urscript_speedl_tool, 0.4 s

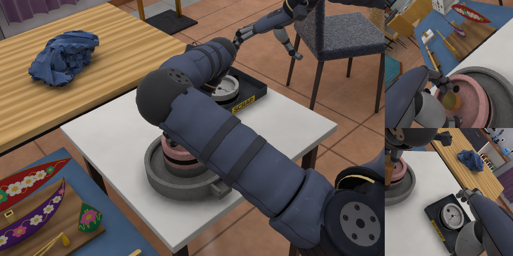R 151 544 910, 0 100 0, -93 0 38, 96, tips 15 -36 107, 21 129 107, 4 130 108, -13 131 104, -31 125 84. L -69 652 751, 0 100 0, 84 0 55, 49, tips 15 -15 124, 24 -79 125, 6 -79 125, -10 -40 66, -21 -39 60. Camera 785, -5 65 76, 100 8 0

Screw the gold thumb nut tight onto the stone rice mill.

speedl(in_tool([0.000, 0.000, 0.000, 0.00, 0.00, 0.00]), a=5) # right
rq_move(0) # right
set_thumb([0.000, 0.000, 0.000]) # right
set_index([0.000, 0.000, 0.000]) # right
set_middle([0.000, 0.000, 0.000]) # right
set_ring([0.000, 0.000, 0.000]) # right
set_little([0.000, 0.000, 0.000]) # right
speedl(in_tool([0.000, 0.000, 0.000, 0.00, 0.00, 0.00]), a=5) # left
rq_move(167) # left
set_thumb([-0.002, -0.013, 0.000]) # left
set_index([0.000, 0.017, 0.000]) # left
set_middle([0.000, 0.017, 0.000]) # left
set_ring([0.000, 0.000, 0.000]) # left
set_little([0.000, 0.000, 0.000]) # left
